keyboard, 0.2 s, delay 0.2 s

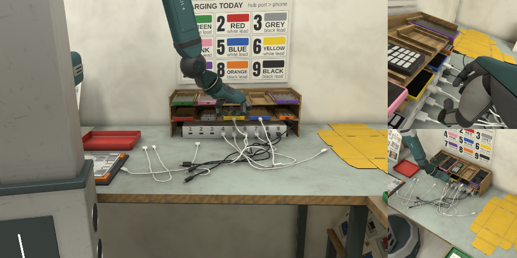R 119 266 1018, 4 90 43, 100 0 -9, 17, tips 17 25 106, 17 69 107, 6 44 74. Base. Camera 1178, -1 29 96, 100 3 0

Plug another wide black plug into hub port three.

> a10 r1 s14 k2 q2 x1
